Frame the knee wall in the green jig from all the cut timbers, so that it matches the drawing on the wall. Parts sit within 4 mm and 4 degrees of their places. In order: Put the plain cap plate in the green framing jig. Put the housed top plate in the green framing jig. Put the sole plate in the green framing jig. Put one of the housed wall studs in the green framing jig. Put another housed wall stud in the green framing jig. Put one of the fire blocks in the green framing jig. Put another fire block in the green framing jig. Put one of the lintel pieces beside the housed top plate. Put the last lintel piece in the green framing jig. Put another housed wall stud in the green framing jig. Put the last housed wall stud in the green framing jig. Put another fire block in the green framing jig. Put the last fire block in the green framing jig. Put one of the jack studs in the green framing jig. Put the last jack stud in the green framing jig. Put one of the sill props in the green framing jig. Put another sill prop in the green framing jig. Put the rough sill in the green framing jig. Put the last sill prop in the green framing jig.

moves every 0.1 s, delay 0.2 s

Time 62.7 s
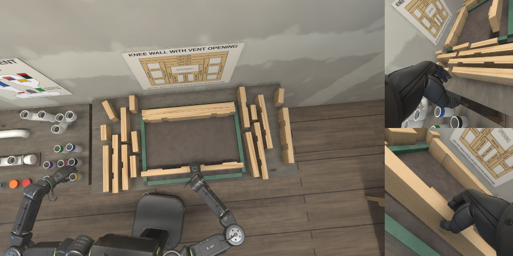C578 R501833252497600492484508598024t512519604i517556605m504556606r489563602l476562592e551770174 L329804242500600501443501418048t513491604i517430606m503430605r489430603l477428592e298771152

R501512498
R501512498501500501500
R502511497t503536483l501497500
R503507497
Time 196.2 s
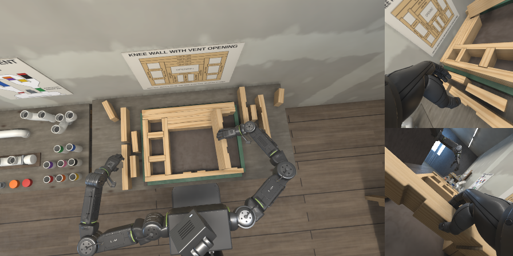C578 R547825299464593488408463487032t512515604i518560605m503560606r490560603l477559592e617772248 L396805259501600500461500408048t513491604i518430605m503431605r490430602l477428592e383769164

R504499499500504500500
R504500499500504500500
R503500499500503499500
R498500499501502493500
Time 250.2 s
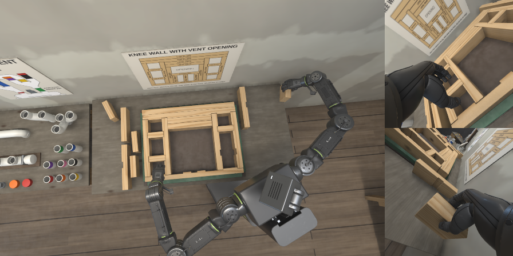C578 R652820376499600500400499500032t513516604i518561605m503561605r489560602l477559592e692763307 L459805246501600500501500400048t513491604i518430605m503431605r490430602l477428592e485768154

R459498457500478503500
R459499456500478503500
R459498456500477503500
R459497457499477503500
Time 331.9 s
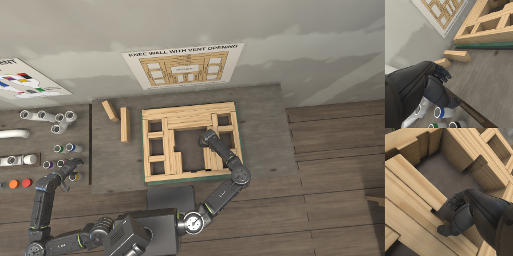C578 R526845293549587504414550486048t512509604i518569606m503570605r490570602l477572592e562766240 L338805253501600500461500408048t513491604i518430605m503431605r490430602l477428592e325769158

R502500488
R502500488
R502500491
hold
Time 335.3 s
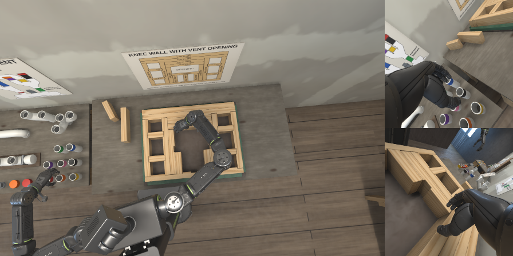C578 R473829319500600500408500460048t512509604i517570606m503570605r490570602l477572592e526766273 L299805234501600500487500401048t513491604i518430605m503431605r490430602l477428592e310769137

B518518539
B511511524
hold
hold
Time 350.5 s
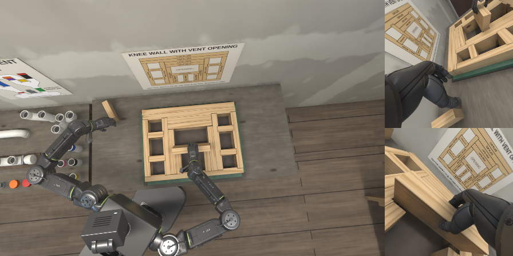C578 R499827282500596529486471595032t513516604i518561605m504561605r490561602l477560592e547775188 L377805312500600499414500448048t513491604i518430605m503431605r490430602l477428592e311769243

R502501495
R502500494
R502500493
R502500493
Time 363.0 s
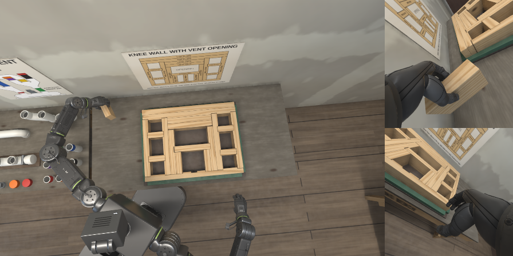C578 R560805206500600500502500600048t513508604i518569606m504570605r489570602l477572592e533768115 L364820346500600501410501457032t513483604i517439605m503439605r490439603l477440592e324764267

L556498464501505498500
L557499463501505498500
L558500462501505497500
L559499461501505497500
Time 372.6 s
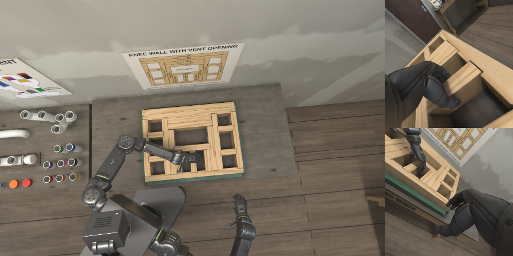C578 R561805206500600500502500600048t513508604i518569606m504570605r489570602l477572592e533768115 L503846265499600495400499492049t513491604i518430606m503430605r489430602l477429592e408788285

L491459502503499499500
L482460506503498499500
L469468511502497499500e471479514
L455477516501496500500e457484514
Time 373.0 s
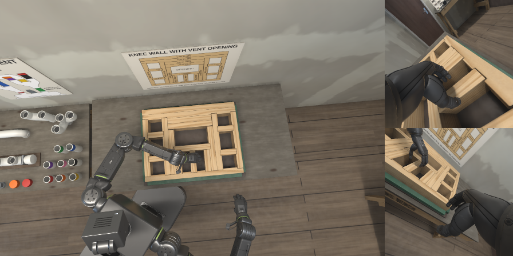C578 R561805206500600500502500600048t513508604i518569606m504570605r489570602l477572592e533768115 L501834265500600498400500492049t513491604i518430606m503430605r489430602l477429592e405783288

L444484520500495500500e446488512
L439487523500494500500e440490508
L438487524500493501500e439489504
L439486523500493501500e437487500
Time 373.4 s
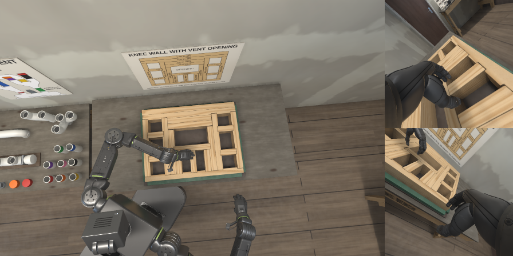C578 R561805206500600500502500600048t513508604i518569606m504570605r489570602l477572592e533768115 L489826270501600500401501487049t513491604i518430606m503430605r489430602l477429592e393779292

L439487523500493501500e436486495
L438487522500494501500
L437488522499494501500
L437489522499493501500
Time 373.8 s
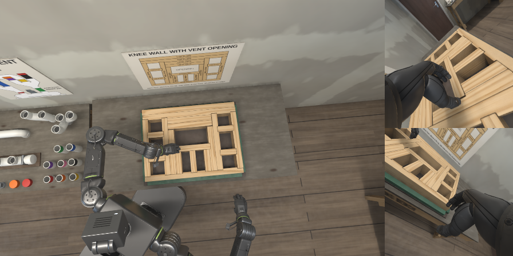C578 R561805206500600500502500600048t513509604i518569606m504570605r489570602l477572592e533768115 L468822278502600500402502479049t513491604i518430606m503430605r489430602l477429592e371774292

L437490523499493501500
L436490523500493501500
L437489523500493500500
L437488524500494500500
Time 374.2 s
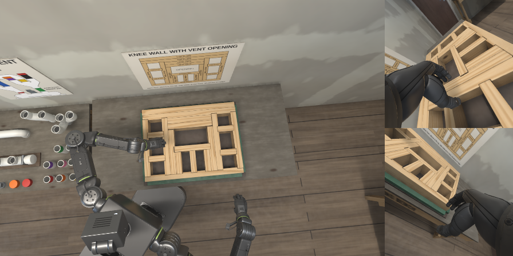C578 R560805206500600500502500600048t513509604i518569606m504570605r489570602l477572592e533767115 L444817287501600500404501470049t513491604i518430606m503430605r489430602l477429592e343769283

L438488524500494500500
L437487522499493501500
L437488521499493501500
L437487522500493501500
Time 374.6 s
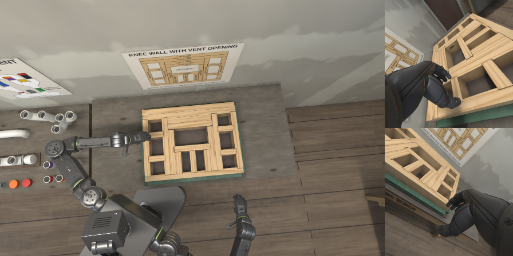C578 R560805206500600500502500600048t513508604i518569606m504570605r489570602l477572592e533767115 L425814294502600501407502464049t513491604i518430606m503430605r489430602l477429592e329765272

L438488523500493500500e473491459
L438487523500493500500e478495461
L440488522500493500500
L442489521500494501500
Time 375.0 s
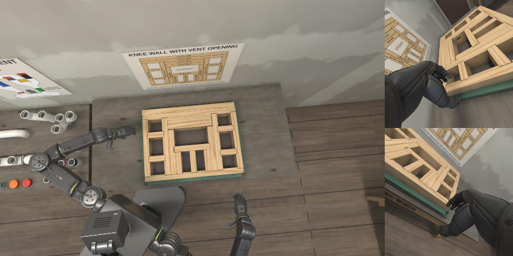C578 R560805206500600500502500600048t513508604i518569606m504570605r489570602l477572592e533767115 L403809302501600500410501457049t513491604i518430606m503430605r489430602l477429592e317760256

L450491518500495501500
L462493514500496501500
L476496508
L488498504
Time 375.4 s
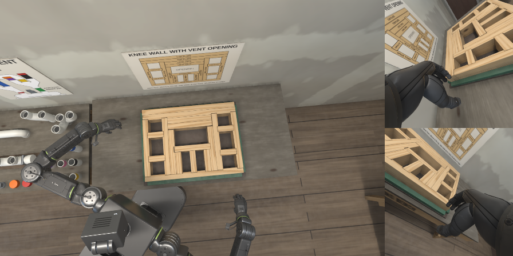C578 R560805206500600500502500600048t513508604i518569606m504570605r489570602l477572592e533768115 L382805310501600500414501449049t513491604i518430606m503430605r489430602l477429592e311759244

hold
hold
hold
hold
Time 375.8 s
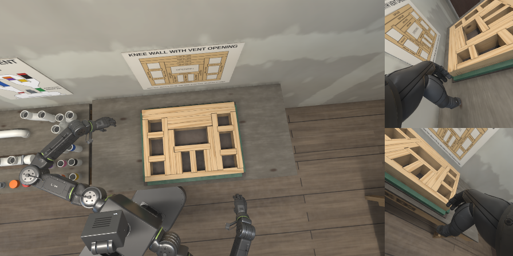C578 R560805206500600500502500600048t513508604i518569606m504570605r489570602l477572592e533768115 L377805312501600500414501448049t513491604i518430606m503430605r489430602l477429592e311759243

hold
hold
hold
hold
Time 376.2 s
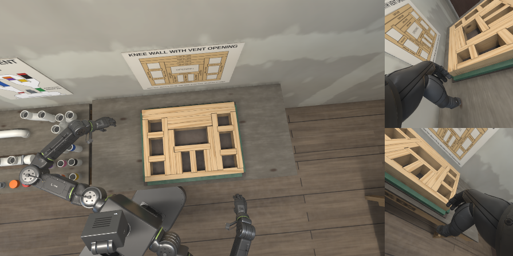C578 R560805206500600500502500600048t513509604i518569606m504570605r489570602l477572592e533768115 L377805312501600500414501448049t513491604i518430606m503430605r489430602l477429592e311759243

hold
hold
hold
hold
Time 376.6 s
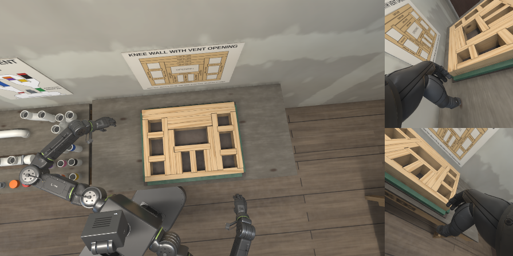C578 R560805206500600500502500600048t513508604i518569606m504570605r489570602l477572592e533768115 L377805312501600500414501448049t513491604i518430606m503430605r489430602l477429592e311759243

done
